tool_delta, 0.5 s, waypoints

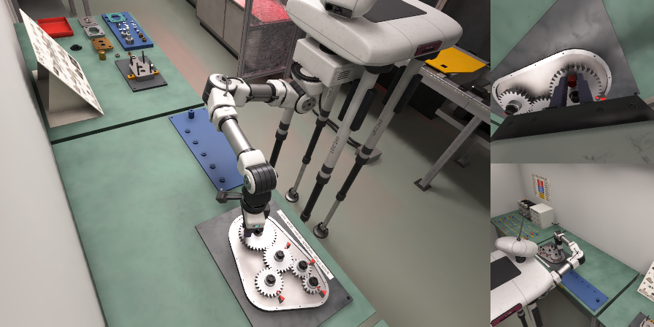R 105 776 481, -1 100 0, -15 0 99, 20. Base. Camera 832, 9 72 69, 99 -13 0

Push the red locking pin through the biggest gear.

R500500489500500501503 B501500500
